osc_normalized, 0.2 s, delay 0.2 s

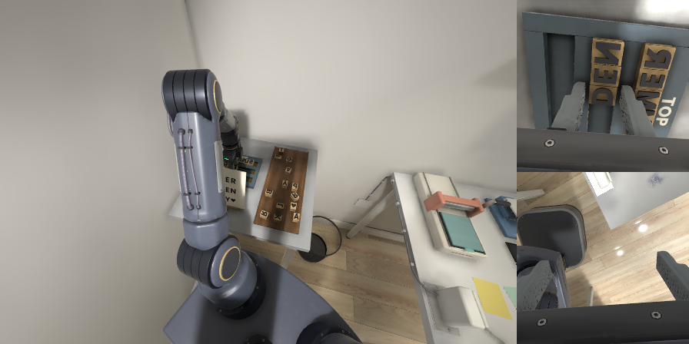R 296 -419 1235, 0 0 -100, 0 -100 0, 110. L 406 452 836, 0 0 -100, 92 38 0, 36. Base. Head 36 52. Camera 33 45 1483, 50 36 -79, 59 -81 0

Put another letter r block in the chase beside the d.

[-0.002, 0.001, 0.001, 0.000, 0.000, 0.000, -1.00, 0.043, -0.104, 0.079, 0.000, 0.001, -0.140, 0.34, 0.000, 0.000, 0.000, 0.000, 0.000]
